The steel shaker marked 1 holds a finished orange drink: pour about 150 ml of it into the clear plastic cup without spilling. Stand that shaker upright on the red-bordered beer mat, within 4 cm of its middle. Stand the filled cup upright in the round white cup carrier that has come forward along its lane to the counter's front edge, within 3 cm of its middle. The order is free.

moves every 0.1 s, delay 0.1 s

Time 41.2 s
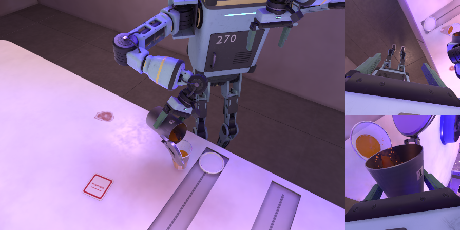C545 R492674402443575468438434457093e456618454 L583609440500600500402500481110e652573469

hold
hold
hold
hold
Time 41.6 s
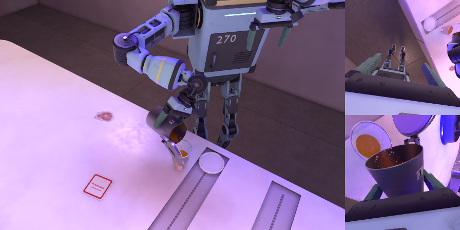C545 R492674402443575468438434457093e456618454 L583609440500600500402500481110e652573469

hold
hold
hold
hold
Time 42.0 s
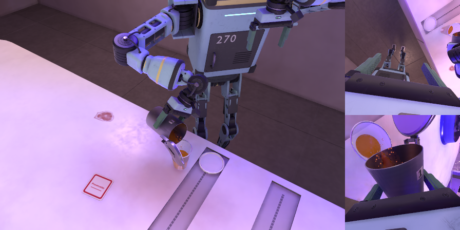C545 R492674402443575468438434457093e456618454 L583609440500600500402500481110e652573469

hold
hold
hold
hold
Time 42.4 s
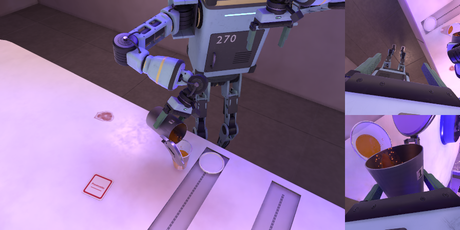C545 R492674402443575468438434457093e456618454 L583609440500600500402500481110e652573469

hold
hold
hold
hold
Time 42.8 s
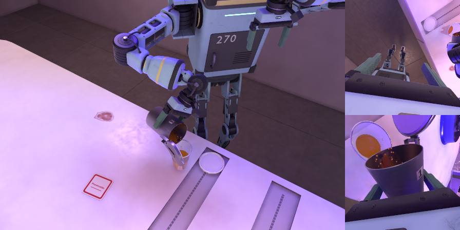C545 R492674402443575468438434457093e456618454 L583609440500600500402500481110e652573469

hold
hold
hold
hold
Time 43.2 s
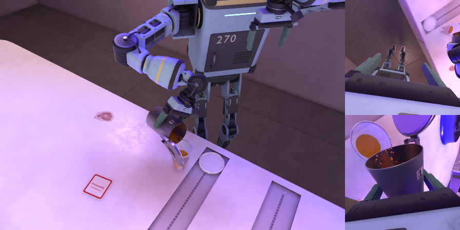C545 R492674402443575468438434457093e456618454 L583609440500600500402500481110e652573469

hold
R500499501498500499500
R500500501497500498500
R499502501495500496500
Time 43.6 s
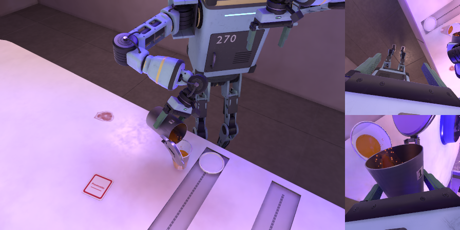C545 R492674402444576466437435458093e455619455 L583609440500600500402500481110e652573469

R499503501493500495500
R500503502492500494500
R500503502491500493500
R499503502490500492500
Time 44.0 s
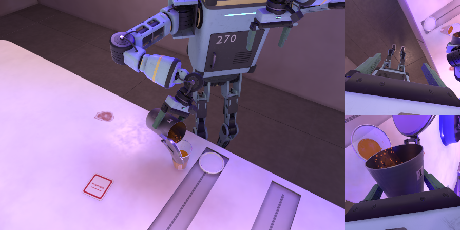C545 R492676402451576457431436466093e451620459 L583609440500600500402500481110e652573469

R499504501490500491500
R500504501490500491500
R500504501489500491500
R497504503489500491500
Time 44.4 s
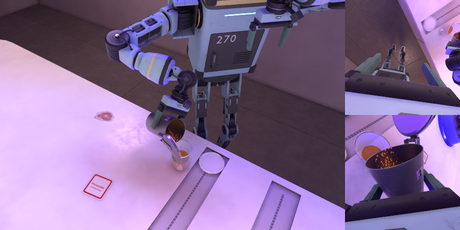C545 R492678402460575447423441474093e445621466 L583609440500600500402500481110e652573469

R493503505489500492500
R491501505489502493500
R490499503489504493500
R488498501489504493500
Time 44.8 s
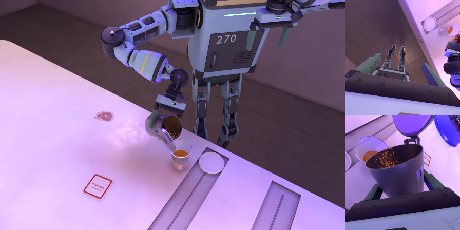C545 R489679404468570436416448485093e439621474 L583609440500600500402500481110e652573469

R486497500489504494500
R484497498489504495500
R483498496490504495500
R481498493490504494500
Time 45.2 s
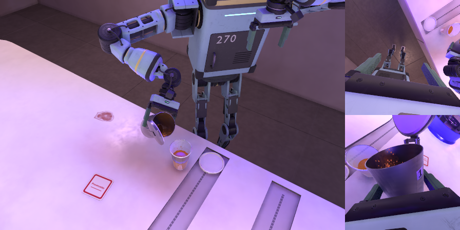C545 R482678403470562427411454498093e436620482 L583609440500600500402500481110e652573469

R480497491490504494500
R478498489490504495500
R478498488490504495500
R477499486491504495500
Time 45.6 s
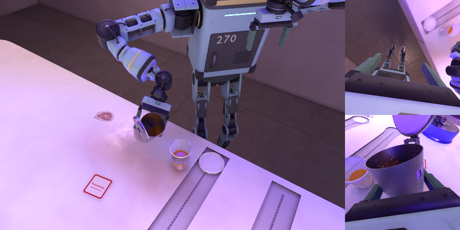C545 R472678398471552420407464511093e433619487 L583609440500600500402500481110e652573469

R476499484491503495500
R475499483491503495500
R475500482491504496500
R475500480492504496500
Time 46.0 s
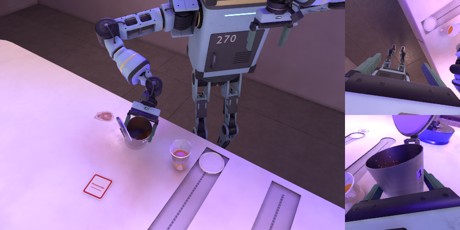C545 R463678391471545416406473518093e433619488 L583609440500600500402500481110e652573469

R476501480492503496500
R475501480492503496500
R475502479493503496500
R475502479493502496500
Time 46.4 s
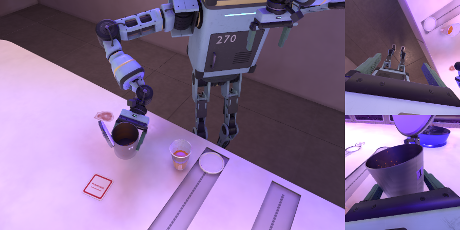C545 R452679382469537412405481526093e433621486 L583609440500600500402500481110e652573469

R477503480493502497500
R478504481494503497500e505504489
R480504481494503497500e507505486
R481504481494502497500
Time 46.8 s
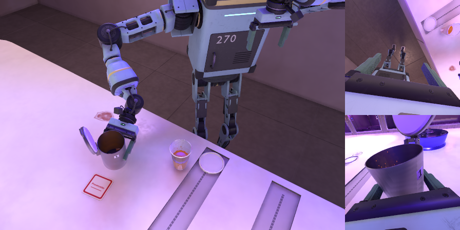C545 R442681373468530410405489530093e436623482 L583609440500600500402500481110e652573469

R482505483495502497500
R484506486495502498500
R486506487495502498500
R487506487496502498500
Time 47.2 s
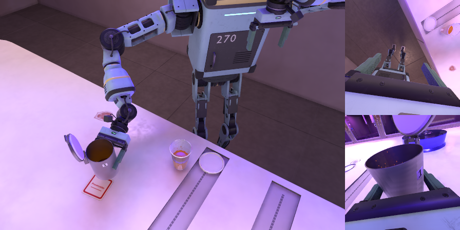C545 R435684366466525409406496534093e439627477 L583609440500600500402500481110e652573469

R488506489497502499500
R490506491497501499500
R492507492498501499500
R492507494
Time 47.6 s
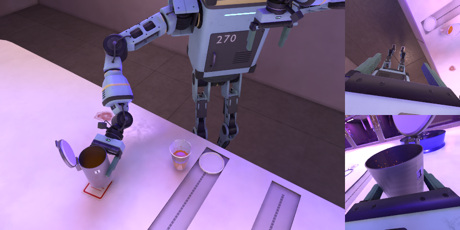C545 R430687361465521409407500536093e442631473 L583609440500600500402500481110e652573469

R494506495499500500500
R495504496
R497504497
R497504498
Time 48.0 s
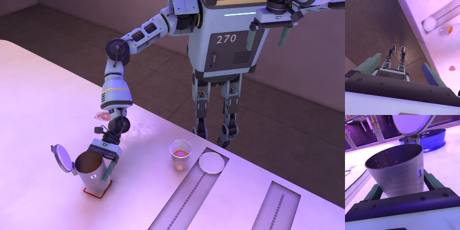C545 R427690358465521409407501536093e444633471 L583609440500600500402500481110e652573469

R497503499
hold
hold
hold
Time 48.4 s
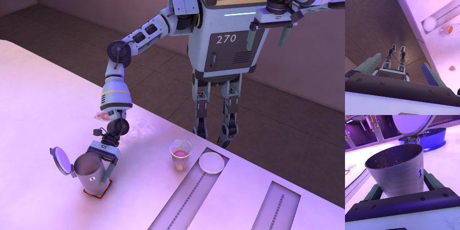C545 R427691358465521409407501536093e445634471 L583609440500600500402500481110e651573469

hold
R500502500
R500505500
R501506501
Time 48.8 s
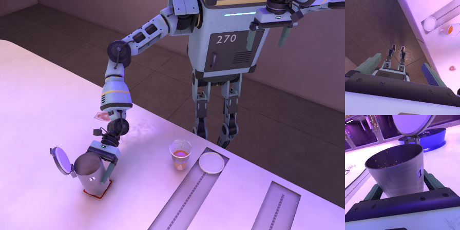C545 R427692358465521409407501536093e446635470 L583609440500600500402500481110e652573469

R500506501
R500506500
R500505500
R500503500
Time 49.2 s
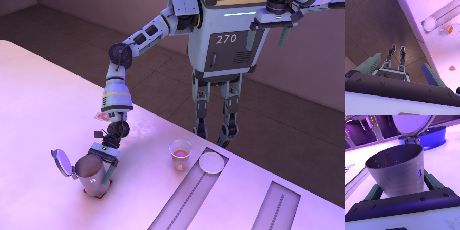C545 R427695358465521409407501536093e447637470 L583609440500600500402500481110e652573469

R500502501
hold
hold
R500500500
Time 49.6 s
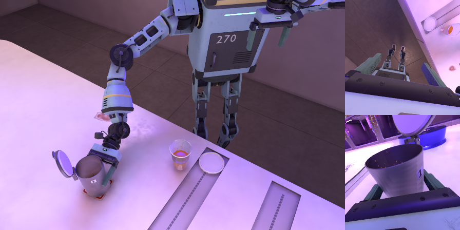C545 R427696358465521409407501536093e447637469 L583609440500600500402500481110e652573469

hold
hold
R500501500500500500517
hold
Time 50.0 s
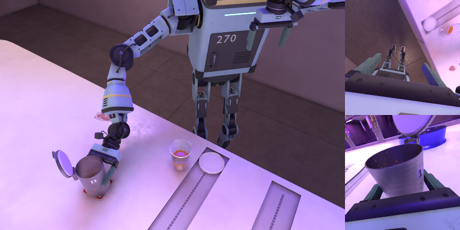C545 R427696358465520409407501536095e447638469 L583609440500600500402500481110e651573469

hold
hold
hold
hold
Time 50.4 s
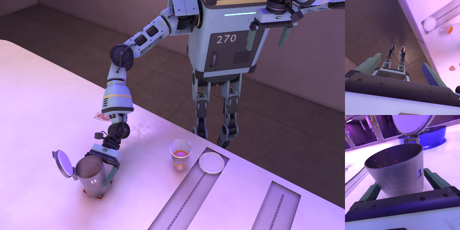C545 R427696358465520409407501536110e447638469 L583609440500600500402500481110e652573469

R502500503
R503499507
R503499511
R505499513
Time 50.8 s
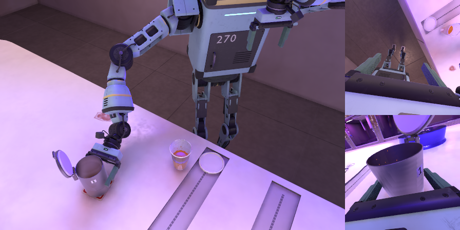C545 R428696361465521409407501536110e445636471 L583609440500600500402500481110e652573469

R506498514
R507498516
R509497520
R511497522 L500500500
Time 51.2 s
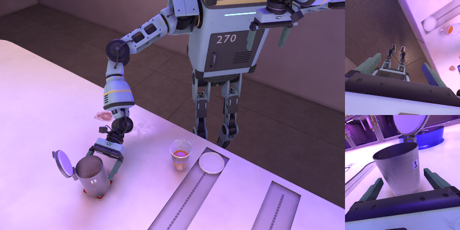C545 R430695367465521409407501536110e441633476 L583609440500600500402500481110e652573469

R507498515
R503499506
hold
R500500499
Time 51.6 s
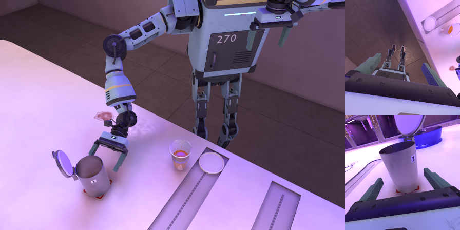C545 R433694372465521409407501536110e439632479 L583609440500600500402500481110e652573469

R501500501
R508499511
R516497522
R523497528500498500500
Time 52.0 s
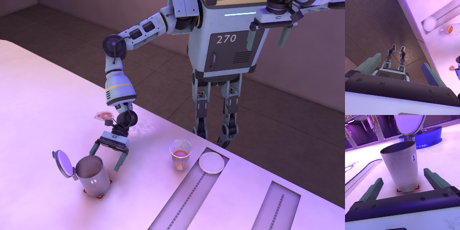C545 R436694377465521409407501536110e438630481 L583609440500600500402500481110e652573469

R526497529500495500500
R529498527500493500500
R531498526500491500500
R534499525500489500500
